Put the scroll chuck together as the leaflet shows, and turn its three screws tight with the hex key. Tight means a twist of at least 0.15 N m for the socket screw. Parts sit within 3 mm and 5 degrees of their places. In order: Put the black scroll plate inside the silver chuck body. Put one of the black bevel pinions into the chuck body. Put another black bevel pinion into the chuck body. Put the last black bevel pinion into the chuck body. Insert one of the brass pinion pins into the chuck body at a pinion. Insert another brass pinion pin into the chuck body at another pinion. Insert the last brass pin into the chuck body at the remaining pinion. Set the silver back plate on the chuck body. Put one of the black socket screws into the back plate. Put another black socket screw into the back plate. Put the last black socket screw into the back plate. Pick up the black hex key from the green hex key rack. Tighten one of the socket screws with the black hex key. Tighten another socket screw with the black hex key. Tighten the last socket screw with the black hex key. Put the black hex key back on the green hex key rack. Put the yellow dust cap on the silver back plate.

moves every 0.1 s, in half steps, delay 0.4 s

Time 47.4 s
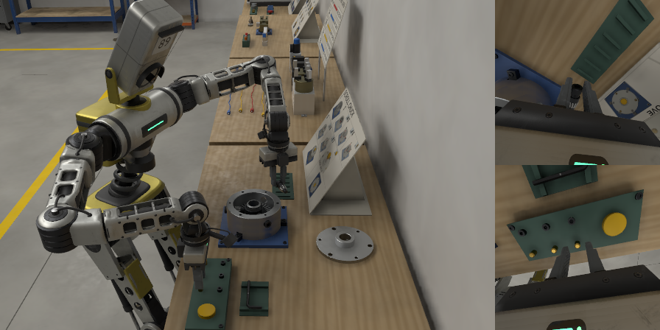C529 R466717492500600500495500400031e395663476 L521715604500600500596500528021e512643673

L500500488500562500500
L496500482500544500500
L493498479498524500500e504490481
L494498485498512500500e502492486
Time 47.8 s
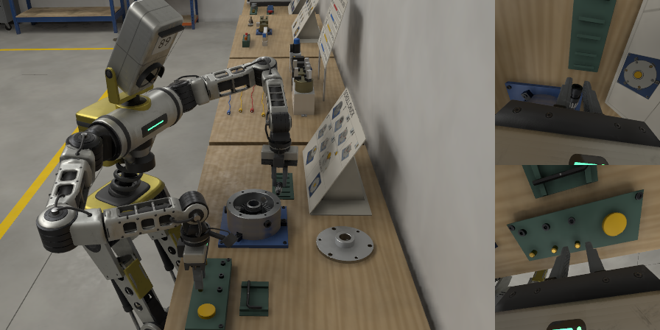C529 R466717492500600500495500400031e395663476 L521715601500600500598500480021e513644671

hold
hold
hold
L493500491
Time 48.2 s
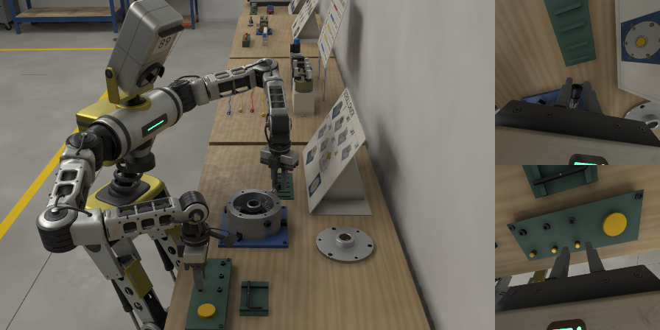C529 R466717492500600500495500400031e395663476 L521715598500600500585500448021e514644668

L487500482
L484498474
L482498472
L482500472
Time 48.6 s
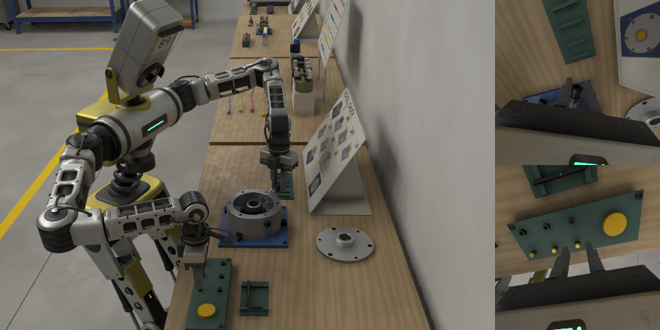C529 R466717492500600500495500400031e395663476 L520715597500600500584500446021e514643667

L482500474
L482498474
L485498476
L487500482
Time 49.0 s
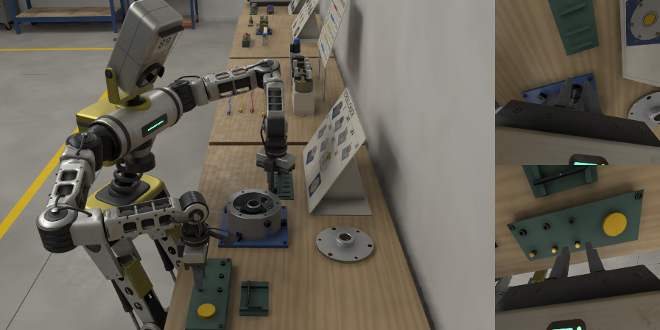C529 R466717492500600500495500400031e395663476 L517715592500600500584500446021e515643662

L490500487
L495498493
hold
hold
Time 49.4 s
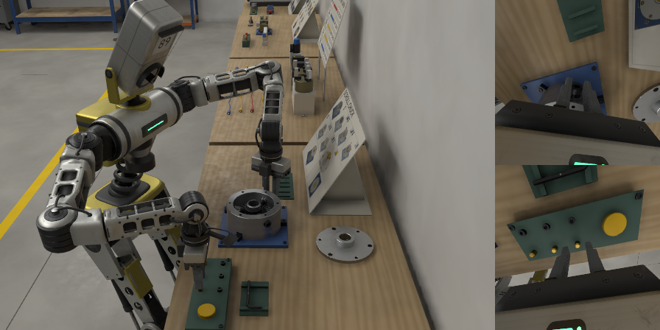C529 R466717492500600500495500400031e395663476 L513715586500600500584500446021e516643656

L500500500500500500510
hold
R500502500
R500514500 L503492506
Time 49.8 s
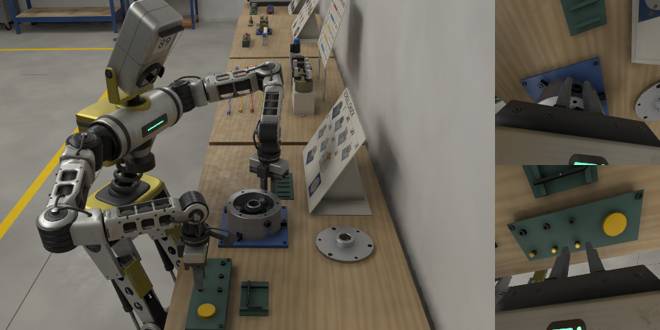C529 R466717492500600500495500400031e395663476 L512715584500600500584500446021e516643655

R498526500 L507482509
R498526500 L510468513
R500520500 L508458517500500500540
R500510500 L501458536500500500540
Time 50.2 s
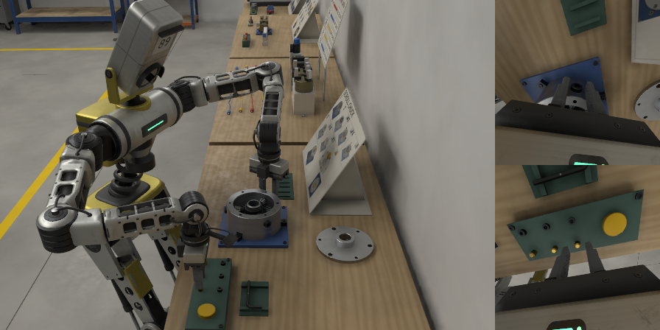C529 R466717492500600500495500400031e395663476 L512715584500600500584500446031e516643654

R500502500500500500470 L493466555500500500540
L488474578502500500516e479488580
L483480595
L478484602
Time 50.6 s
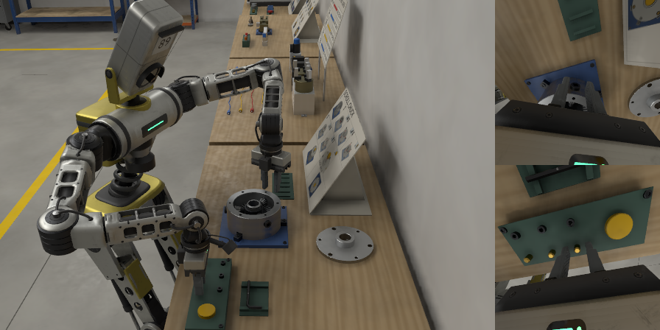C529 R466722492500600500495500400031e395665477 L514708587500600500584500446033e515640658

L478486602
L478486602
L478486602
R500496500e504490499 L480484604
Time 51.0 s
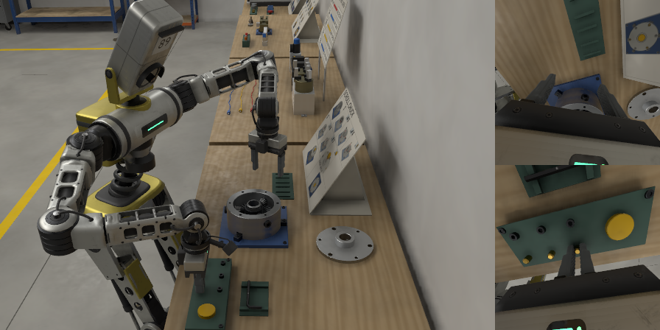C529 R466722492500600500495500400010e395665477 L511702604500600500584500446080e510639675

R500490500 L480484604
R500480500 L478486602
R500472502 L479486598
R508460513 L484488579
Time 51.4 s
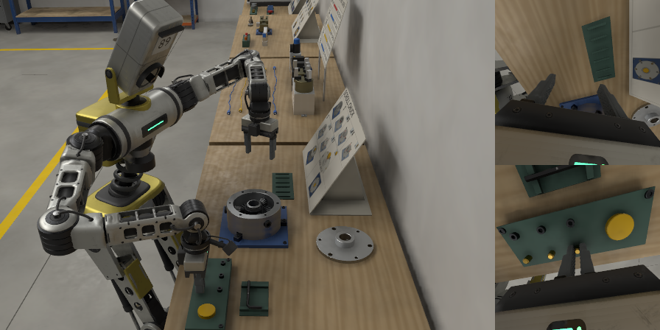C529 R466722492500600500495500400010e395665477 L506699626500600500584499446080e497645698

R516454530 L487492556
R528462555 L494496529
R541472577 L499500510
R546478589 Le502510500
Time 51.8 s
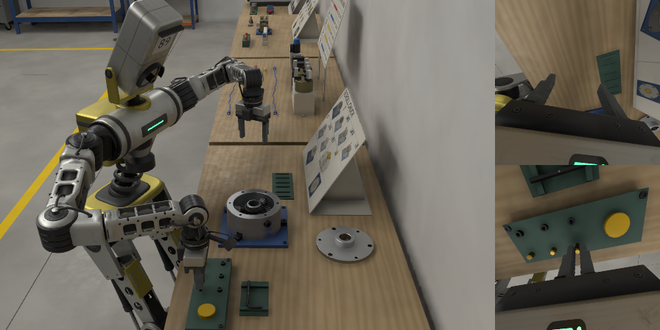C529 R466718492500600500495500400010e395663476 L501695648500600499584499446080e477658714

R547480591
R547482591500500500500
R546482589e583486533
R546480589 Le500498500
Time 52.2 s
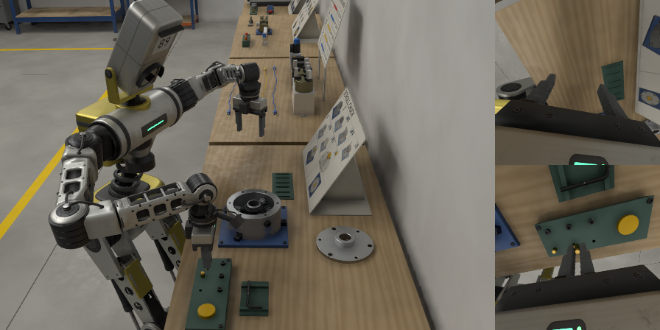C529 R470711501500600500495500400010e404661478 L499694656500600500584500446080e469663717

R545480591
R545482591
R546486589
R547488591
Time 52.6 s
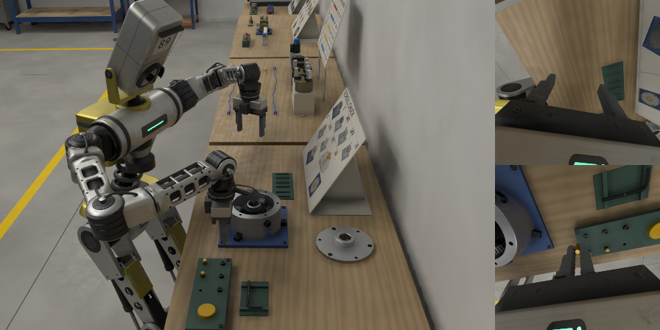C529 R482706524500600500495500400010e423660484 L499694656500600500584500446080e470664717

R547490591
R547492591
R547494591
R546496589
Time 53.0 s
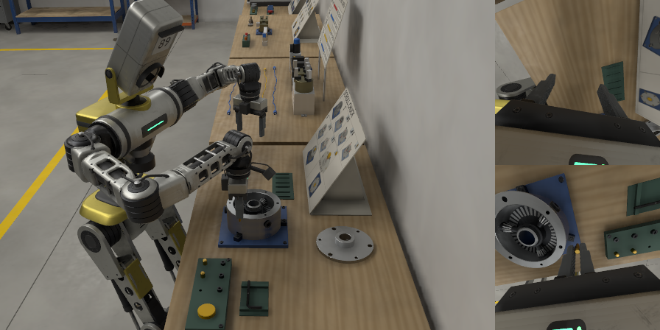C529 R492702544500600500495500400010e440657495 L499694656500600500584500446080e470664717

R544496585
R535496568
R524498545
R511500521
